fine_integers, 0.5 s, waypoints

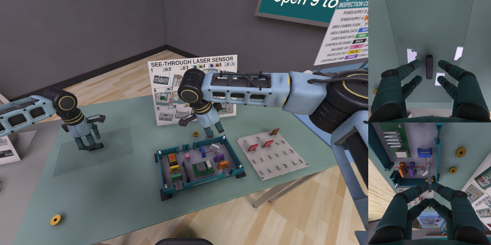R 479 -109 138, 10 -40 -91, 97 26 -1, 0, tips 18 -7 131, 19 9 131, -19 5 130, -19 -6 130. L 484 382 51, 0 0 -100, -94 -34 0, 32, tips 18 24 131, 19 -24 131, -19 -24 131, -19 24 131. Base. Head 0 47. Camera 134 2 550, 68 0 -73, 0 -100 0
47909,-10873,13786,16946,22094,-3739,4,1826,-739,13077,1857,885,13138,-1857,451,13011,-1857,-606,12989,48410,38160,5099,-25673,18089,31,3155,1818,2371,13145,1857,-2404,13110,-1857,-2403,13093,-1857,2435,13090,0,0,0,13,8197

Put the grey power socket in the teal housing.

46731,-421,11158,16878,22056,-3382,0,1833,668,12416,1657,-1315,11938,-1857,-1398,11979,-1857,1192,12062,48398,38165,5085,-25682,18095,24,3164,1818,2374,13141,1857,-2373,13103,-1857,-2409,13088,-1857,2436,13084,-20,21,1,24,8201
